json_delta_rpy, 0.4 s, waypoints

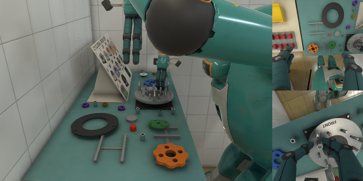R 338 -244 61, 1 7 -100, 19 98 8, 21, tips 0 -19 145, 12 19 146, -12 19 147. L 407 166 322, 0 0 -100, 0 -100 0, 126, tips 0 75 145, 12 -74 147, -12 -74 147. Base. Camera 325 733 452, 13 -91 -39, -99 -14 0

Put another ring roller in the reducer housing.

{"right": {"position": {"x": 2.8, "y": -19.2, "z": 34.5}, "rotation": {"roll": -0.5, "pitch": 0.0, "yaw": 0.0}, "grip": 0.17, "thumb": {"thumb_x": 0.0, "thumb_y": -1.0, "thumb_z": 1.0}, "index": {"index_x": 0.0, "index_y": 0.0, "index_z": 1.0}, "middle": {"middle_x": 0.0, "middle_y": -1.0, "middle_z": 0.3}}, "left": {"position": {"x": -16.5, "y": -33.1, "z": -35.5}, "rotation": {"roll": 0.6, "pitch": -0.4, "yaw": -2.9}, "grip": 0.85, "thumb": {"thumb_x": 0.0, "thumb_y": -13.4, "thumb_z": 0.3}, "index": {"index_x": 0.0, "index_y": 12.0, "index_z": 0.0}, "middle": {"middle_x": 0.0, "middle_y": 12.0, "middle_z": 0.0}}, "base": {"forward": -0.2, "left": -0.3, "turn_left": 0.0}}
